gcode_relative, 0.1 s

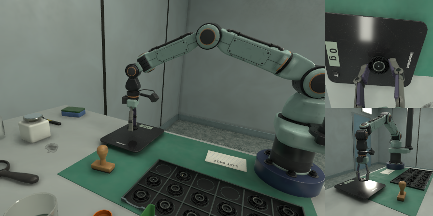R 513 58 65, 0 0 -100, -34 94 0, 38. Camera 142 593 338, 41 -86 -30, -89 -44 6

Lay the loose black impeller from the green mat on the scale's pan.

G91 G1 X0.0 Y0.0 Z-6.0 A0.0 B0.0 C0.0 S28.5
